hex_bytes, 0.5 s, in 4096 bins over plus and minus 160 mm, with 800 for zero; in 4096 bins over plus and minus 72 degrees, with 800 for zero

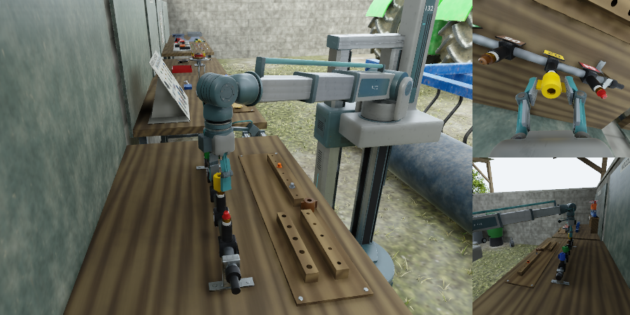R -45 397 735, 0 100 1, 50 1 -86, 49. Camera 568, 0 41 91, 100 1 0

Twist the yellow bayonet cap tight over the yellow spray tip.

8008038F3800800800987
